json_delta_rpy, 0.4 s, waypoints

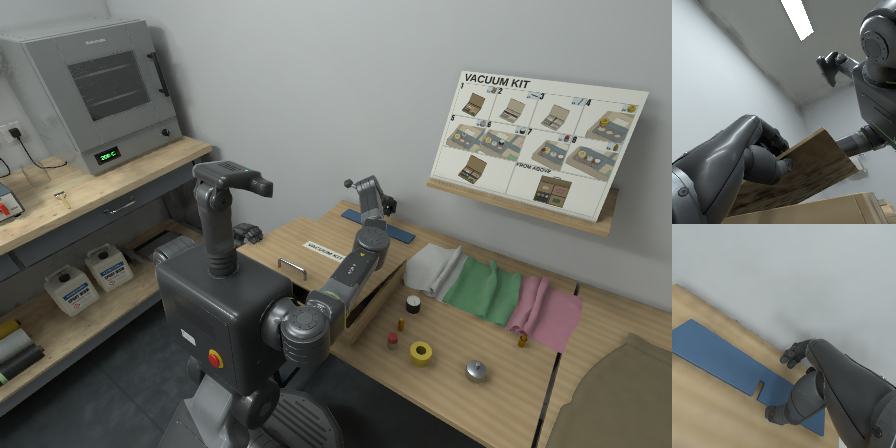R 741 -2 48, 0 1 -100, 100 -5 0, 68, tips 15 5 125, 24 89 126, 6 89 126, -10 40 66, -22 39 60. L 305 226 130, 1 -100 0, -20 0 -98, 0, tips 15 -40 124, 20 -55 124, 4 -56 124, -13 -55 122, -28 -55 108. Base. Camera -268 -577 903, 63 49 -60, 58 -81 -6

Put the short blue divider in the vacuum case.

{"right": {"position": {"x": 1.4, "y": 0.3, "z": -20.8}, "rotation": {"roll": 0.0, "pitch": -0.2, "yaw": 0.0}, "thumb": {"thumb_x": 0.0, "thumb_y": -0.1, "thumb_z": 0.0}, "index": {"index_x": -0.1, "index_y": -0.5, "index_z": -0.1}, "middle": {"middle_x": 0.0, "middle_y": 0.1, "middle_z": 0.0}, "little": {"little_x": 0.2, "little_y": -0.1, "little_z": 0.0}}, "left": {"position": {"x": 0.4, "y": -1.0, "z": 1.0}, "rotation": {"roll": 0.0, "pitch": 0.2, "yaw": 0.0}, "thumb": {"thumb_x": 2.9, "thumb_y": -28.3, "thumb_z": -14.1}, "index": {"index_x": -0.6, "index_y": 14.7, "index_z": -6.9}, "middle": {"middle_x": 1.1, "middle_y": 5.0, "middle_z": -2.4}, "ring": {"ring_x": 1.0, "ring_y": 5.0, "ring_z": -2.0}, "little": {"little_x": 0.6, "little_y": 1.9, "little_z": -0.6}}, "base": {"forward": -0.1, "left": -0.1, "turn_left": 0.0}}
